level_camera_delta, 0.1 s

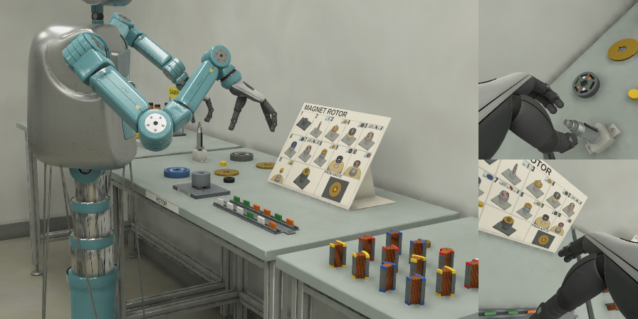R 40 311 2007, 0 100 0, 100 0 2, 96, tips 15 -12 123, 21 106 124, 4 106 125. L -147 387 2677, 0 100 1, -85 0 -52, 45, tips 15 -17 124, 21 -77 125, 4 -78 125. Base. Camera 551, 0 20 98, 100 -1 0

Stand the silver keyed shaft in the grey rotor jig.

R500500500 L500535500500500500491t500495500i500505500m500504500 B500500500
